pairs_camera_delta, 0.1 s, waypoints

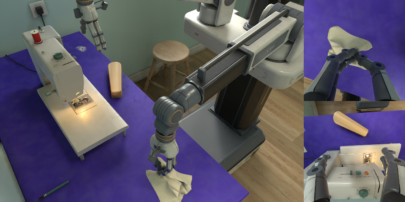R -238 -249 979, -1 69 72, 61 58 -55, 126, tips 0 -75 146, 12 74 147, -12 74 147. L 32 226 819, -5 81 58, -82 -37 44, 0, tips 0 7 146, 12 -3 148, -12 -4 147. Camera 826, 1 -69 -72

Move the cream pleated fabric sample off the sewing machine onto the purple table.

R: position x=+0 y=+0 z=+0 rotation rx=+0.0 ry=+0.0 rz=+0.0 | L: position x=-34 y=+0 z=+35 rotation rx=-2.0 ry=-0.9 rz=+1.0 grip=+1 thumb thumb_x=+0 thumb_y=-27 thumb_z=-17 index index_x=+0 index_y=+22 index_z=-12 middle middle_x=+0 middle_y=+20 middle_z=-11
